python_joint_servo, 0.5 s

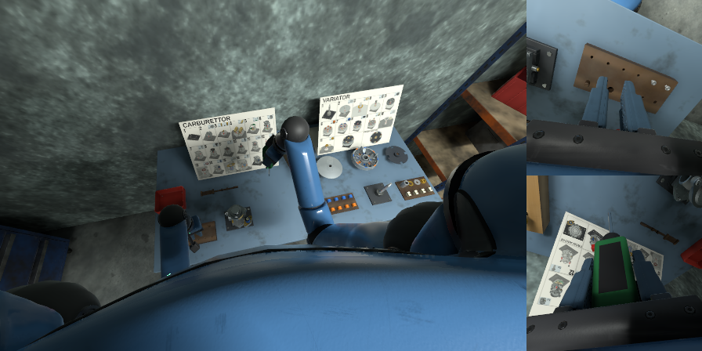R joints -8 7 122 11 -112 -27, 483 -120 288, 24 21 -95, -65 76 0, 46. L joints 1 -20 116 1 -98 11, 305 216 110, -3 -2 -100, -21 98 -1, 19. Torso joints 844. Base. Camera 93 -13 930, 45 -9 -89, -20 -98 0
right.servo_j([-0.139, 0.116, 2.121, 0.189, -1.951, -0.474])
right.gripper.move(0.046)
left.servo_j([0.016, -0.348, 2.030, 0.016, -1.709, 0.197])
left.gripper.move(0.019)
torso.move(0.844)
base.move(0.000, 0.000, 0.000)

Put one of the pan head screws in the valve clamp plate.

right.servo_j([-0.139, 0.116, 2.124, 0.189, -1.953, -0.473])
right.gripper.move(0.032)
left.servo_j([0.305, -0.312, 1.883, 0.001, -1.576, -0.277])
